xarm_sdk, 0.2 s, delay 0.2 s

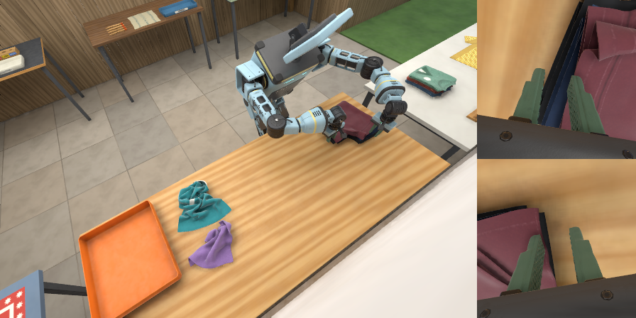R 529 2 852, 0 15 -99, 0 -99 -15, 28. L 641 225 857, -10 0 -99, -99 -10 10, 26. Base. Camera 985 -817 1874, -52 24 -82, 52 85 -8
right.set_servo_cartesian([529.1, 2.4, 851.6, -171.1, -0.1, 0.1])
right.set_gripper_position(219)
left.set_servo_cartesian([641.0, 225.4, 856.8, 174.0, 0.5, -84.3])
left.set_gripper_position(201)
base.move(0.0, 0.0, 0.0)

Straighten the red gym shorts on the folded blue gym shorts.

right.set_servo_cartesian([530.5, -9.7, 859.3, -171.1, 0.0, 0.1])
left.set_servo_cartesian([646.7, 227.3, 863.3, 174.1, 0.6, -84.4])
base.move(0.1, 0.0, 0.0)
